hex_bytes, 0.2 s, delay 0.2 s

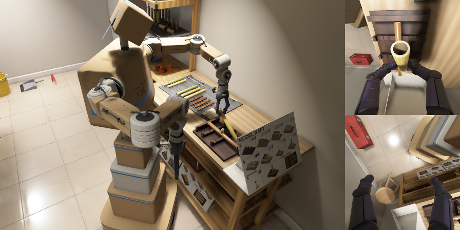R 13 806 709, -5 100 -3, -13 3 99, 126, tips 0 -74 146, 0 74 147. L 302 838 1134, 5 97 -24, 83 10 55, 18, tips 0 18 146, 0 -17 146. Base. Camera 1010, 0 60 80, 100 -1 0

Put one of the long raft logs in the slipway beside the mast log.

8008047FE80080080000080080080080080080082081085F8236F7813FA1800800800800800800800800800
